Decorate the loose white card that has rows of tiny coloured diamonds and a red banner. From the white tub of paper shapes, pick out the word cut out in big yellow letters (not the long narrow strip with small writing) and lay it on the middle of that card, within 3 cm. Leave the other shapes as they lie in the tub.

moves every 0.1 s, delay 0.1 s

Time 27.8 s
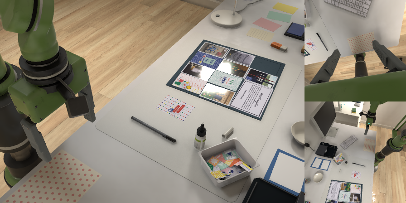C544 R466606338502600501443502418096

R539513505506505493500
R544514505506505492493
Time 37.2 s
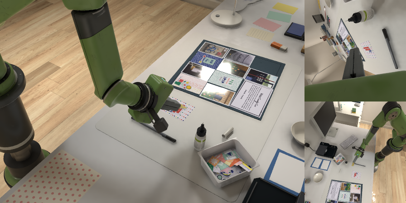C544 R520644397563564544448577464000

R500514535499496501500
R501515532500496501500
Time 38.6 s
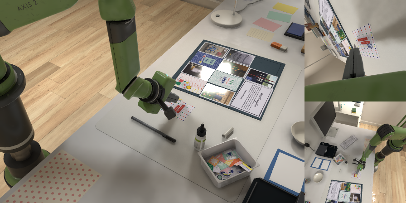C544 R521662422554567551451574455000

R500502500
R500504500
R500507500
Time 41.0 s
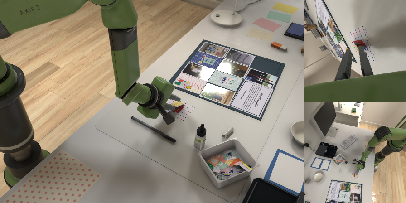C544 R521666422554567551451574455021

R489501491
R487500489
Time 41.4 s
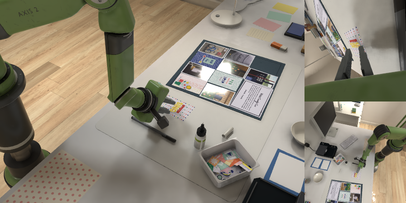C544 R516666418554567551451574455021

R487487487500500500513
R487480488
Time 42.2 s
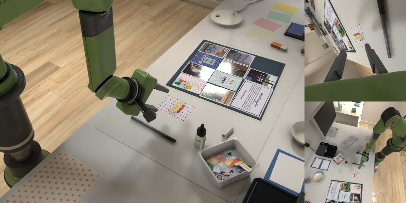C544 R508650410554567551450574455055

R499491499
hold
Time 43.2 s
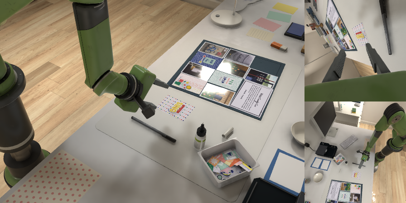C544 R508647409554567551451574455057

done
